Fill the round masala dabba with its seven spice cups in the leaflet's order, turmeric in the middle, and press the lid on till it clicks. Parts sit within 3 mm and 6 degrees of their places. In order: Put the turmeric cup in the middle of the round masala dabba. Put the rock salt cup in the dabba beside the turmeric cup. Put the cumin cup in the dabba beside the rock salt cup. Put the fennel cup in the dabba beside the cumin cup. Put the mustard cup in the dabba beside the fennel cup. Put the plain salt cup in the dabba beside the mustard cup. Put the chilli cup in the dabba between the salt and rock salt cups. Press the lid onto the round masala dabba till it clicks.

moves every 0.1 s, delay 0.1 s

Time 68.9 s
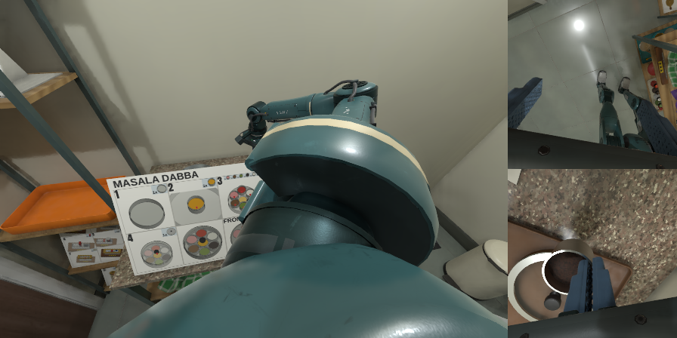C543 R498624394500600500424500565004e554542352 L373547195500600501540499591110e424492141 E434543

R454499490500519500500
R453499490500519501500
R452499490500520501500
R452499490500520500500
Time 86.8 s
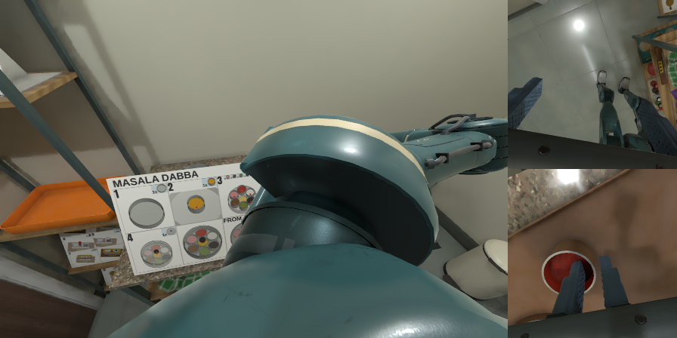C543 R586640375500600500508500400010e590544312 L373547195500600501540499591110e424491141 E434543

hold
hold
hold
R500500500
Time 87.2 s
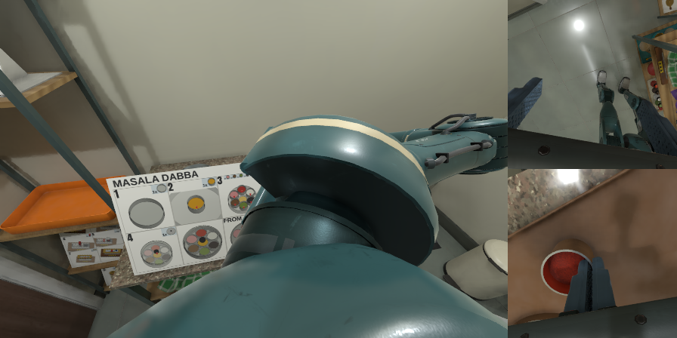C543 R586640375500600500507500400003e590544312 L373547195500600501540499591110e424491141 E434543

R500498500
R499494500500499500500
R494484501500497500500e502493496
R486474502500495500500
R474468504500491500500
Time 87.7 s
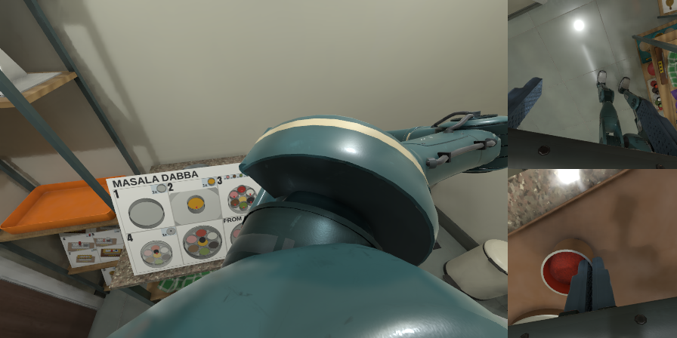C543 R584635375500600500510500401003e591541311 L373547195500600501540499591110e424491141 E434543

R462469507500486500500
R455476508499483500500e495488511
R453485509499482500500e493497516
R452493509500481501500
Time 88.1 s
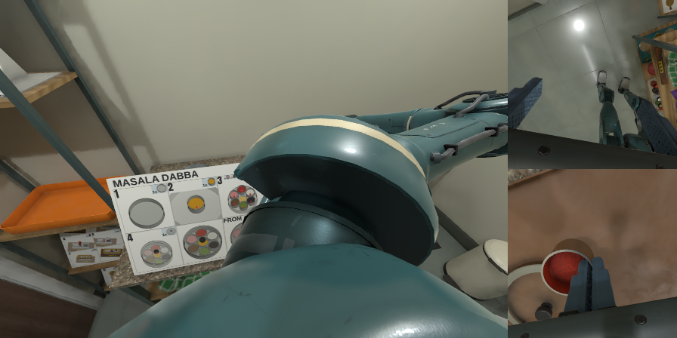C543 R568623378501600500531500405003e589535316 L373547195500600501540499591110e424491141 E434543

R452498509500481501500
R452500508500482500500
R452499508500482500500e485504525
R452499508501482500500e484506524
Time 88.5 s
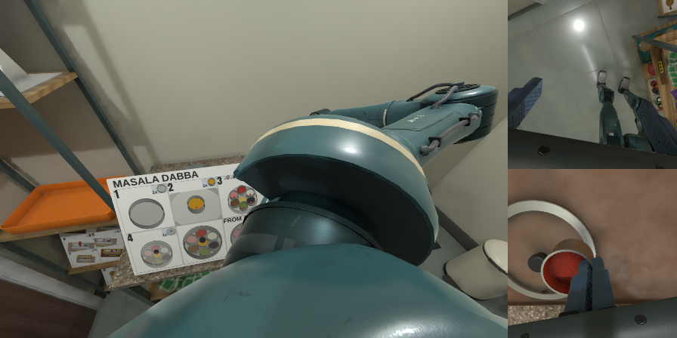C543 R548623381501600500556499417003e583536327 L373547195500600501540499591110e424492141 E434543

R452499509501482501500e481505526
R452500508500481501500e478506528
R453500509500481500500e476505527
R453500509500482500500e473504527
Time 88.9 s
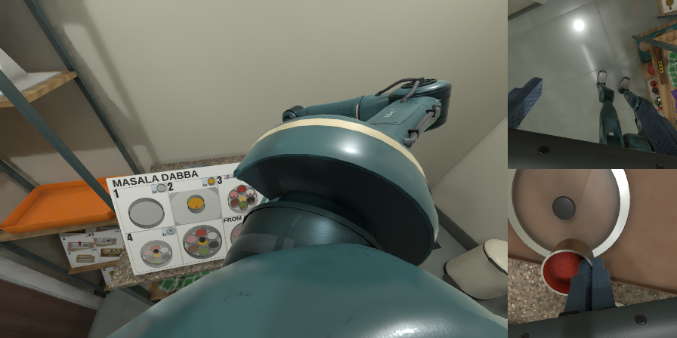C543 R527623385500600500577500436003e574538338 L373547195500600501540499591110e424492141 E434543

R452499508500482500500e472504526
R452499508501482500500e470505525
R452499509501481500500
R453499509501481500500
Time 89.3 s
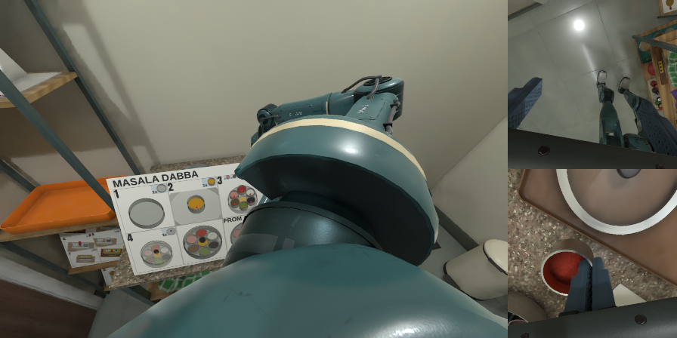C543 R507622389500600500591500459003e560539349 L373547195500600501540499591110e424491141 E434543

R453499508500482500500
R452499508500482501500
R452499509500481501500
R453499509501481500500
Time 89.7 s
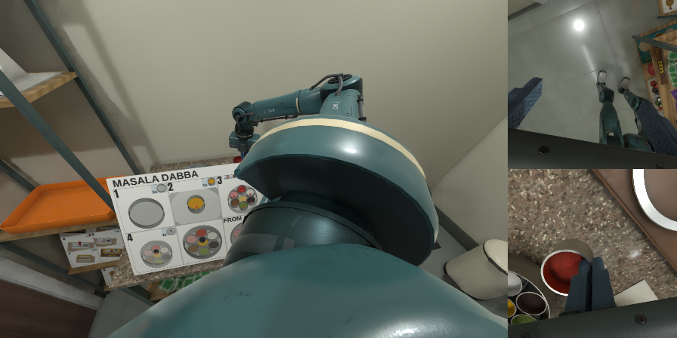C543 R486622392500600500599500486003e544541357 L373546195500600501540499591110e424491141 E434543

R452499508501482500500
R452499508501482500500e454501510
R453500508501482500500
R452500509501482501500
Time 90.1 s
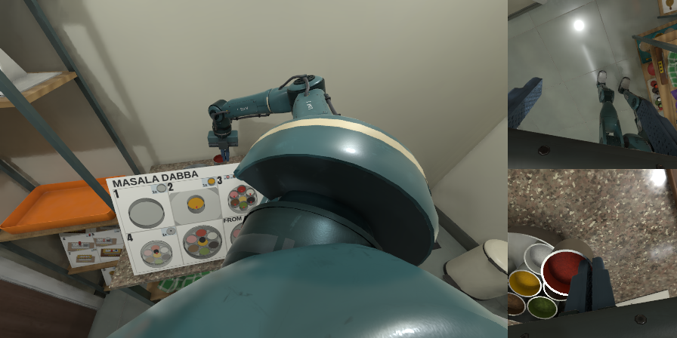C543 R466623396500600500599500513003e524542361 L373547195500600501540499591110e424491141 E434543

R454504508501482500500
R456508508501483500500
R462511507501485500500
R475509505501490500500
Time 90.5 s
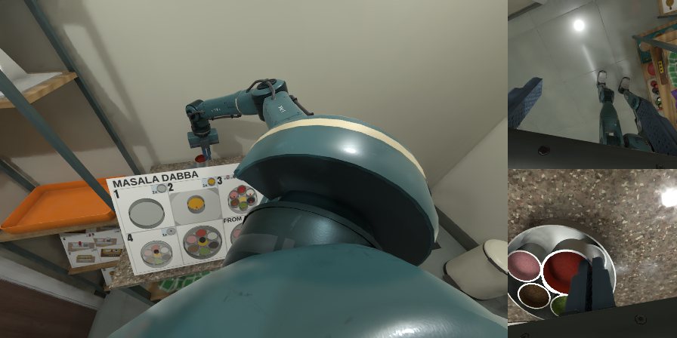C543 R447625399500600500592500538003e503547359 L373547195500600501540499591110e424491141 E434543

R487505502500495501500
R496502501
hold
hold
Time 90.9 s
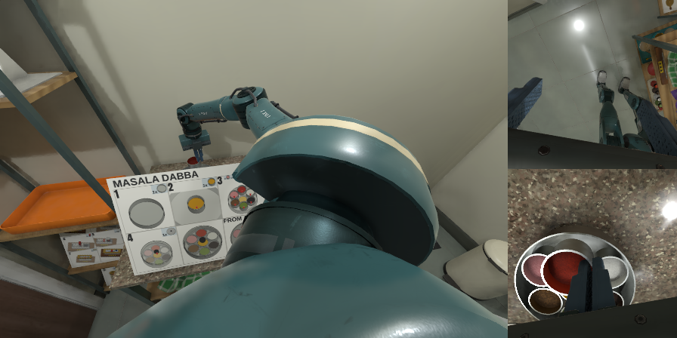C543 R441628400500600500589500545003e499548358 L373547195500600501540499591110e424491141 E434543

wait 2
R501501499500500499500
R501504499
R500507499
R500510500
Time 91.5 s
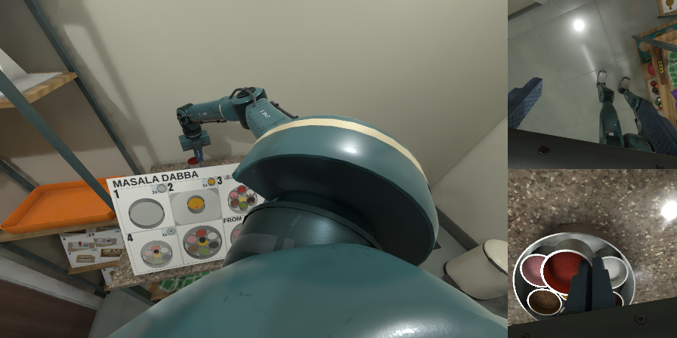C543 R442629400501600500590500545003e498549358 L373547195500600501540499591110e424492141 E434543

R500513500
R500515500
R499516500
R500516500
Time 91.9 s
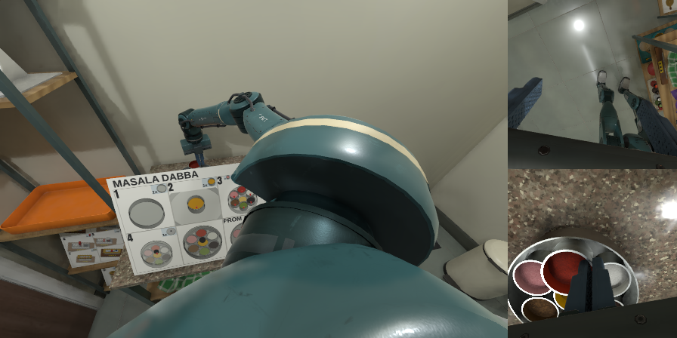C543 R442635400501600500589500545003e496553357 L373547195500600501540499591110e424492141 E434543

R500515500
R500511500
R500508500
R500504500
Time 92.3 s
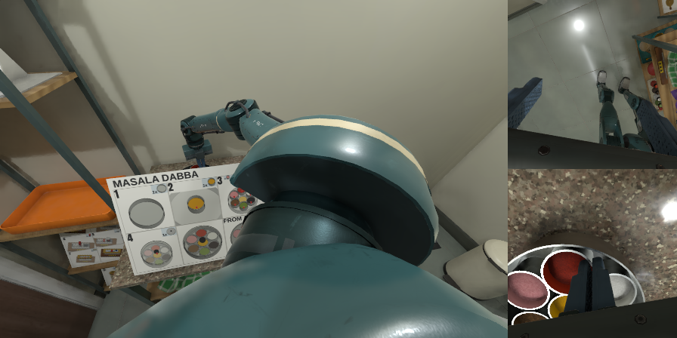C543 R442640400501600500590500545003e494556356 L373547195500600501540499591110e424491141 E434543

R500502500
hold
hold
R500500500501500500514
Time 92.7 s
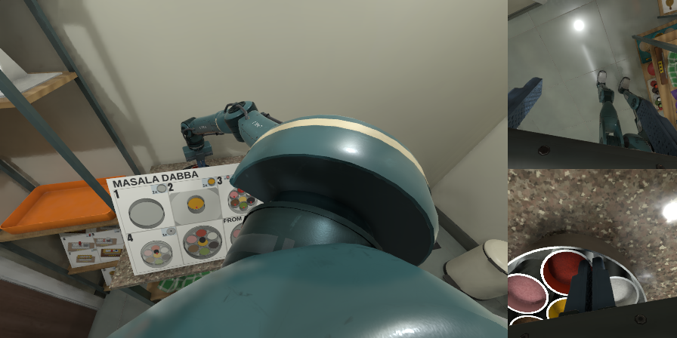C543 R442641400500600500590500545003e494556355 L373547195500600501540499591110e424491141 E434543

R500500500501500500506
hold
hold
R500499500
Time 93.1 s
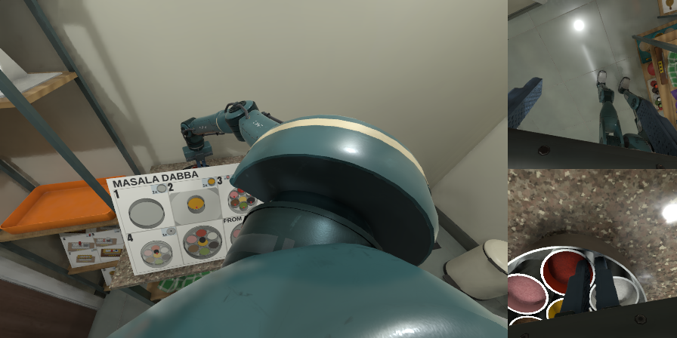C543 R442641400500600501590499545008e494556356 L373547195500600501540499591110e424492141 E434543

R500496500
R501488500
R502479500
R510476500499503500540
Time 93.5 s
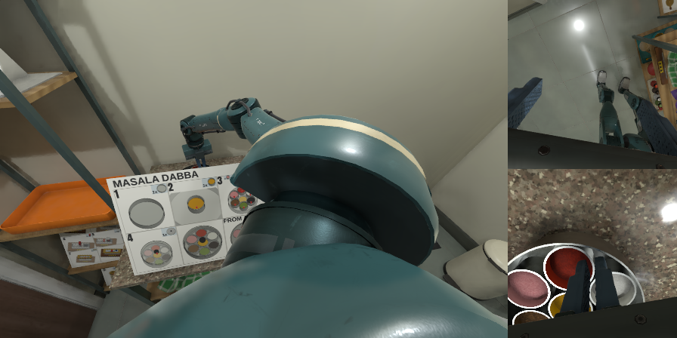C543 R442636400500600501590499545008e497553357 L373547195500600501540499591110e424492141 E434543

R523478500499506500540
R536485500500509500539
R546493500500512500500
R551499500499514500500
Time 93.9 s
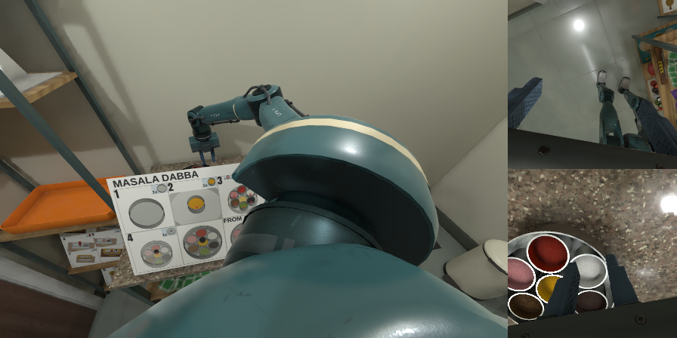C543 R456629400500600501595499533040e514547361 L373547195500600501540499591110e424492141 E434543

R552501500499514500500
R553501500499514500500
R553501500499514500500
R552501501500514500500
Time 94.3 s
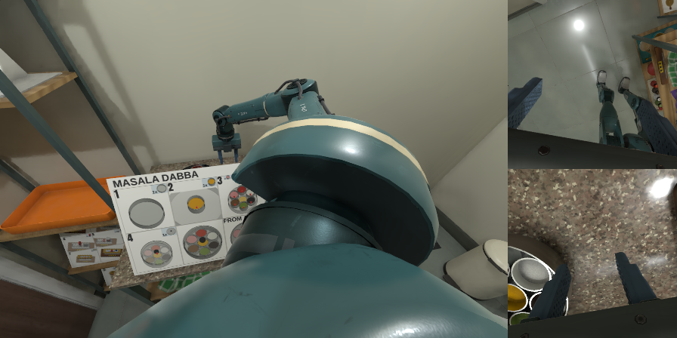C543 R479629400500600500599500512052e533544360 L373547195500600501540499591110e424492141 E434543

R552501501500514500500
R553500500499514500500
R553500500499514500500
R553501500500514500500e533495485 Le500500500
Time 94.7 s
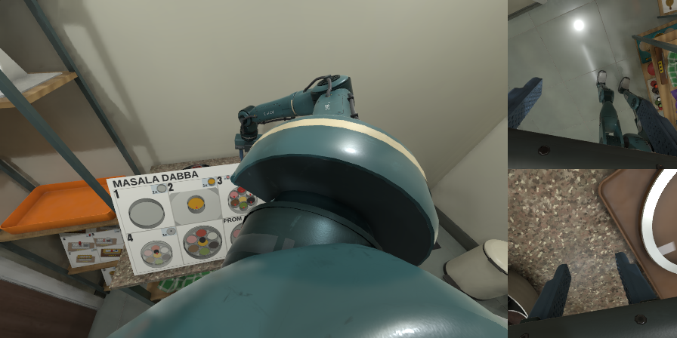C543 R501629400500600500600500491052e549540355 L373547195500600501540499591110e424492141 E434543

R552501500500514500500
R551501500500514500500
R553501501500514500500
R550503501500513500500
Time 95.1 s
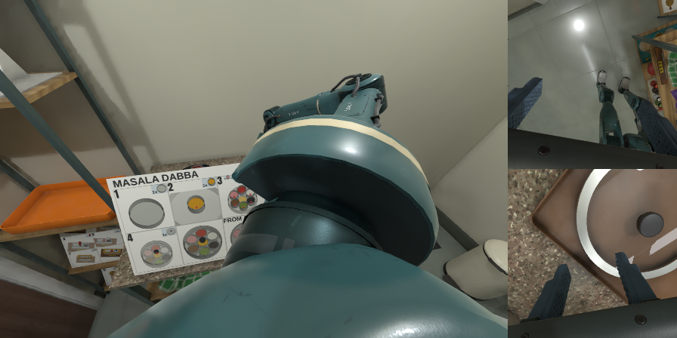C543 R523630400500600501596500470052e562538348 L373547195500600501540499591110e424492141 E434543

R546506500500512500500
R535507500500509500500e512500491
R522505501500506500500e507503495
R509503501
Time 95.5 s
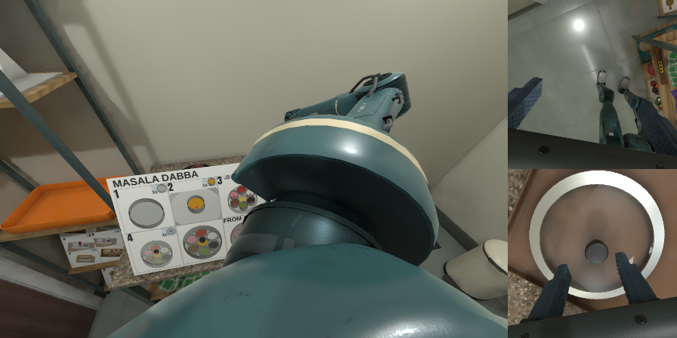C543 R538632400499600500591501458052e567537344 L373547195500600501540499591110e424492141 E434543

R503501500500501499500
hold
hold
hold
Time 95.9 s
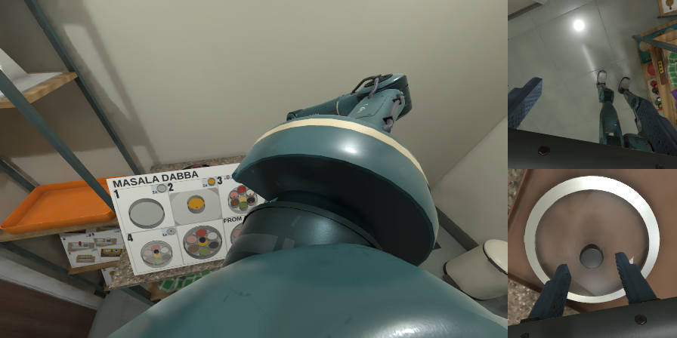C543 R539632400500600500590500457052e567537344 L373547195500600501540499591110e424492141 E434543

R500502500
R499505500
R499512500
R498518499
R499520500
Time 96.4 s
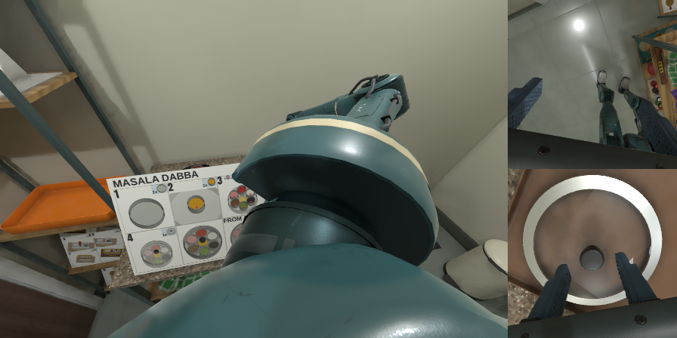C543 R539636400500600500590500457052e565538346 L373547195500600501540499591110e424492141 E434543

R500519501
R500514500
R500508500
R500503500
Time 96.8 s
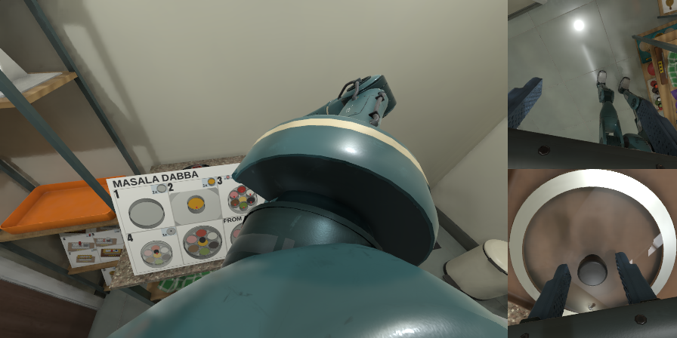C543 R538643400500600500590500457052e561540348 L373547195500600501540499591110e424492141 E434543

hold
hold
R500500500500500500460
R500500500500500500460
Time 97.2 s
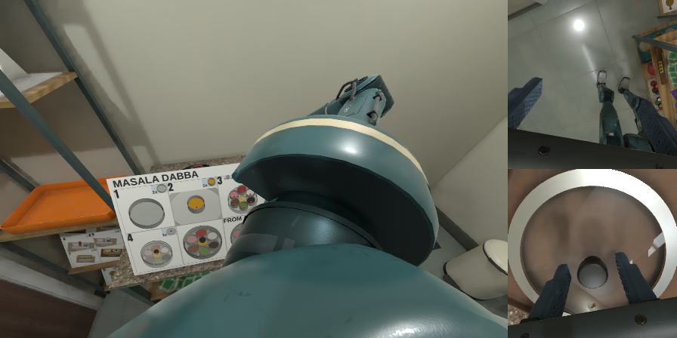C543 R538644400500600500590500457052e561540348 L373547195500600501540499591110e424492141 E434543

R500500500500500500460
R500500500500500500461
hold
hold
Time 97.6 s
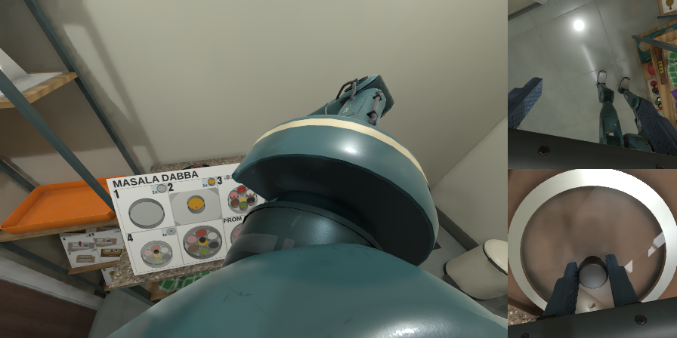C543 R538644400500600500590500457031e561540348 L373547195500600501540499591110e424492141 E434543

hold
R500497500
R499493499
R494484498
R486475497
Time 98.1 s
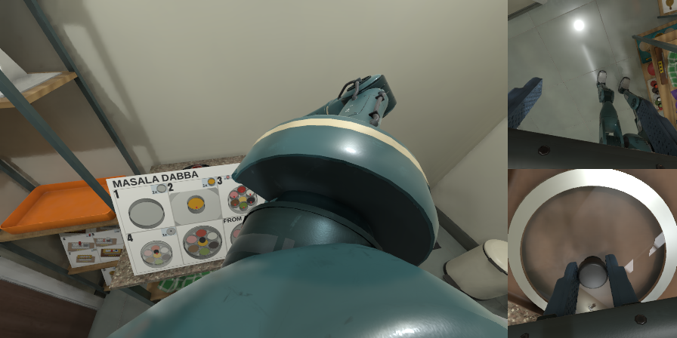C543 R537640400500600500590500457031e563539347 L373547195500600501540499591110e424492140 E434543

R472469495
R459469492499500501500e503499498
R452478491
R449488491
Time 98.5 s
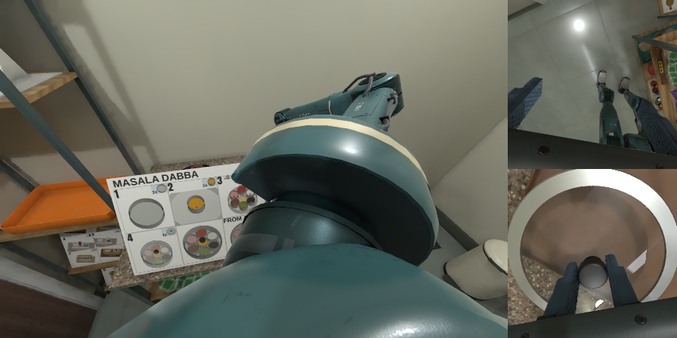C543 R522628397500600500590500457031e564538347 L373547195500600501540499591110e424492141 E434543

R448495491
R449498491
R449499491
R449499491
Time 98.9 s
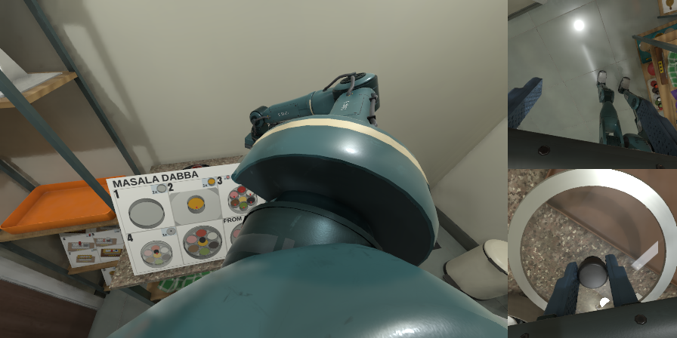C543 R500627393500600500590500457031e554539353 L373547195500600501540499591110e424491141 E434543

R449499491
R449499491
R449499490
R449499491
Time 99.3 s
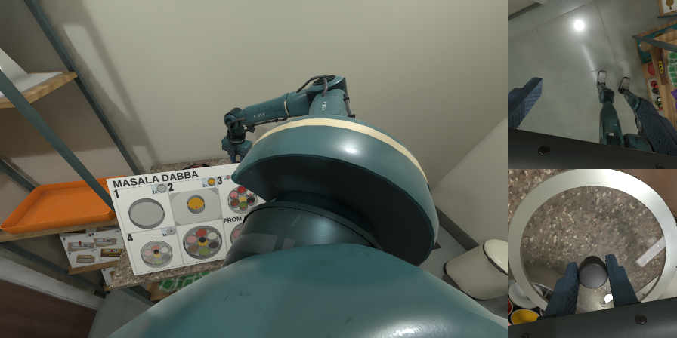C543 R478627389500600500590500457031e539542358 L373547195500600501540499591110e424491141 E434543

R449499491e460503509
R449499491e459502506
R448498492
R450500491
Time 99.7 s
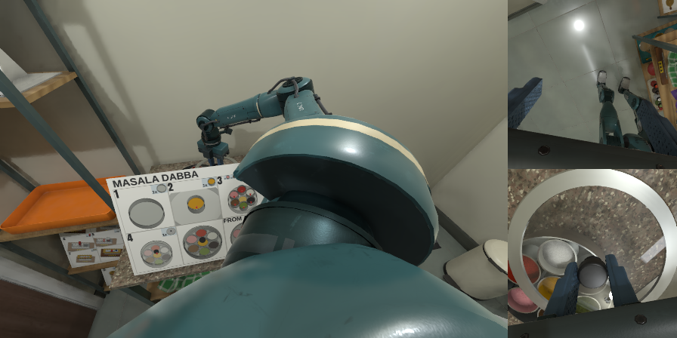C543 R457627386500600500590500457031e521544361 L373547195500600501540499591110e424491141 E434543

R453502491
R460505492
R474505495
R486503498
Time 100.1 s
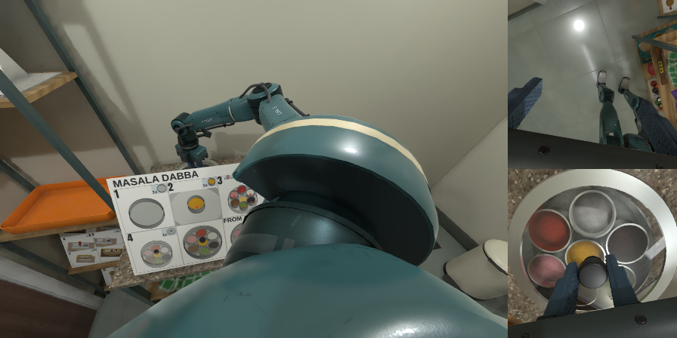C543 R440629382500600500590500457031e506547360 L373547195500600501540499591110e424491141 E434543

hold
hold
R500499500
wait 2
R500501500
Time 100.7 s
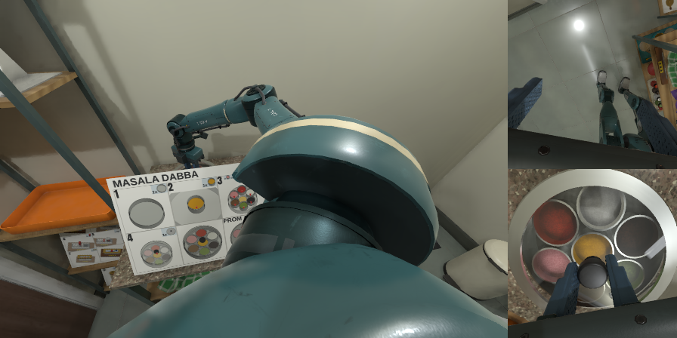C543 R439630382500600500590500457031e504548360 L373547195500600501540499591110e424491141 E434543

R501503500501500500500
R501504501501500499500
R501504501501500499500
R500504500
